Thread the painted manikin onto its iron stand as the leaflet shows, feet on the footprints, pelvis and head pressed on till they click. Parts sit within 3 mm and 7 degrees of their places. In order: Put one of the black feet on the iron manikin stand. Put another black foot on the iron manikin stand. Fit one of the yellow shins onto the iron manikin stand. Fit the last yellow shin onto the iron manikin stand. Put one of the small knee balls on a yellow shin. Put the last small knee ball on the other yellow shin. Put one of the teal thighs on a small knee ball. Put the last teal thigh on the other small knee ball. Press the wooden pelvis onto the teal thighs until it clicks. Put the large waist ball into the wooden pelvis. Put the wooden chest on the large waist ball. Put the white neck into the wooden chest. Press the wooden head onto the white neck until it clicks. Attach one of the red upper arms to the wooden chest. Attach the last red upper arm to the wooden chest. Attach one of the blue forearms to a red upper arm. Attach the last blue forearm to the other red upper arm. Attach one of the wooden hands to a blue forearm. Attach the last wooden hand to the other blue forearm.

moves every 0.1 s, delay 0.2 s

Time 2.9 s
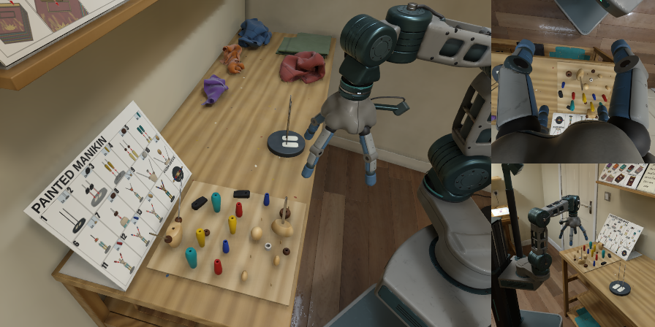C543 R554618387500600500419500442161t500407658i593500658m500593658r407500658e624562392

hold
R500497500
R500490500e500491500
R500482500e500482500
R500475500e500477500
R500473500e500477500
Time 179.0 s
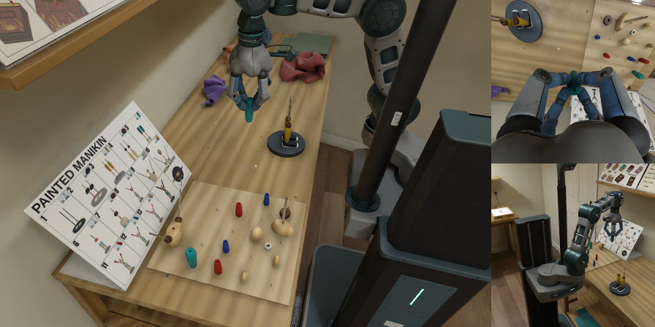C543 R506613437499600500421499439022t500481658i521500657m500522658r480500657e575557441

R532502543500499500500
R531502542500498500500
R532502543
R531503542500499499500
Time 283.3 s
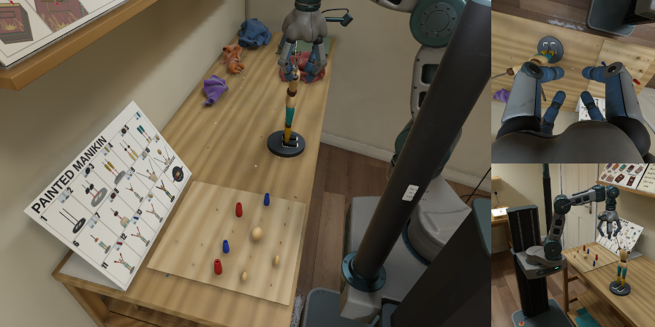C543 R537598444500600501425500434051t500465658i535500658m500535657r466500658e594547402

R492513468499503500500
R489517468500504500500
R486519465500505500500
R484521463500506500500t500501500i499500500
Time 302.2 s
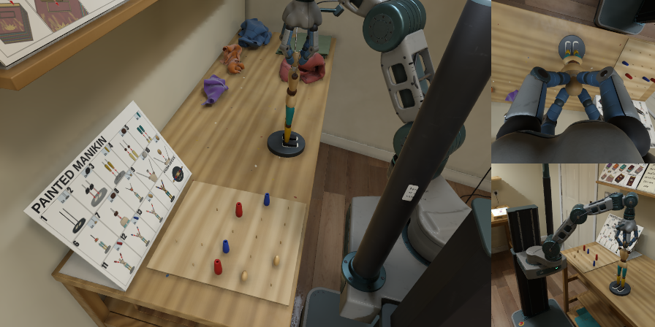C543 R539603481497600497425496434026t500480656i522500657m500525657r478500657e580560426

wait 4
R500502500
R500503500
R500504500
R500505500
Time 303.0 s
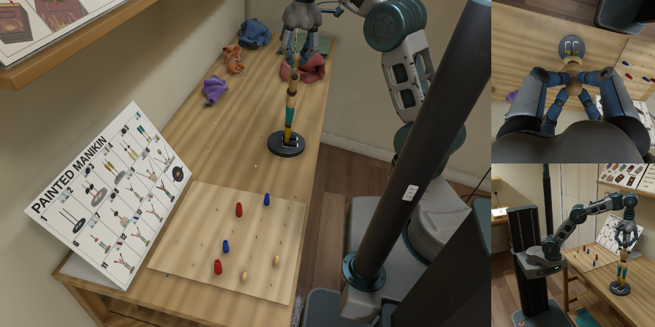C543 R539603480497600498425496434026t500480656i522500657m500525657r478500657e581560426

hold
hold
R499504500
R499503499
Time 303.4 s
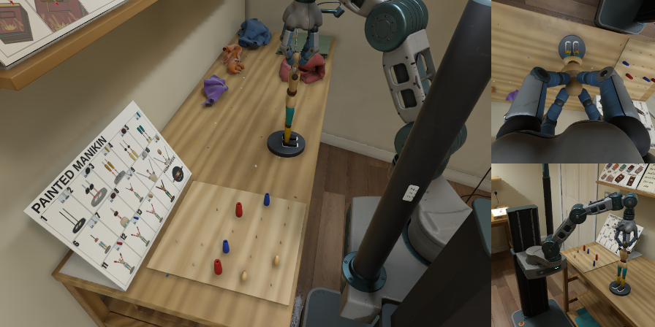C543 R539603480497600498425496434026t500480656i522500657m500525657r478500657e581560426

R500501499
R500500500
R500498500
R500497500
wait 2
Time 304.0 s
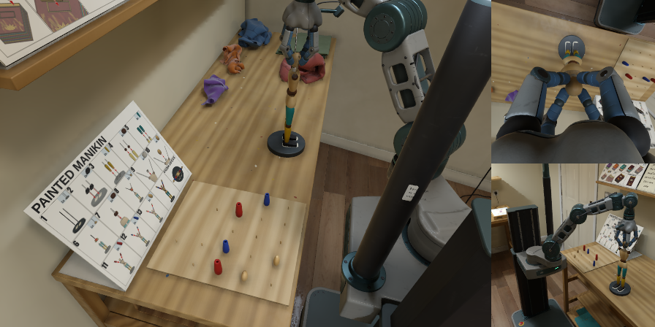C543 R539603480497600497425496434026t500480656i522500657m500525657r478500657e581560426

hold
R500498500
R500496500
R500494500
R500493500
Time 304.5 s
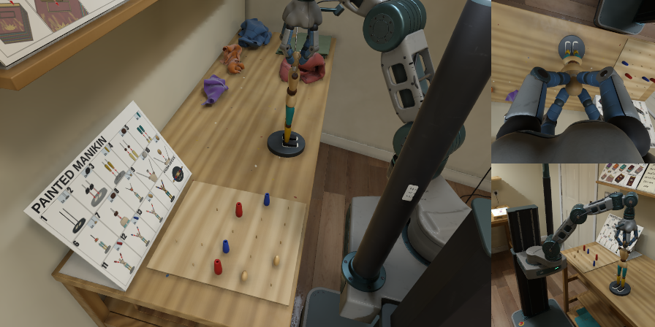C543 R539602480497600497425496434026t500480656i522500657m500525657r478500657e580560426

R500493499
R500493499
R501493499
R501493500
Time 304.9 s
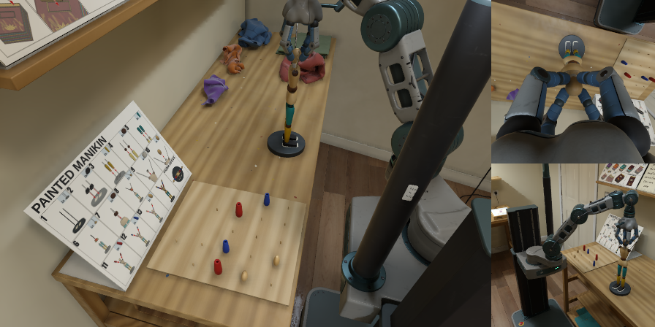C543 R539600480497600498425496434026t500480656i522500657m500525657r478500657e579560427

R500493500
R500494499
R501495500
R502496500
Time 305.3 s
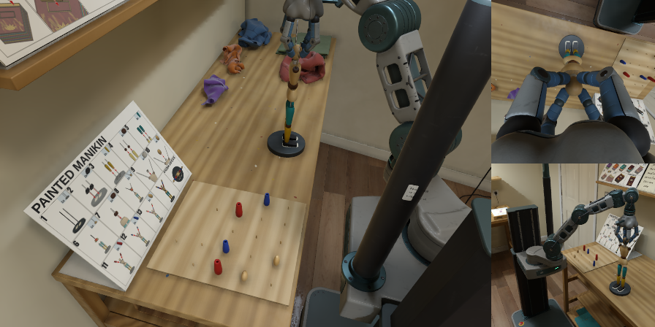C543 R539597480497600497425496434026t500480656i522500657m500525657r478500657e578561427

R501497500
hold
hold
hold
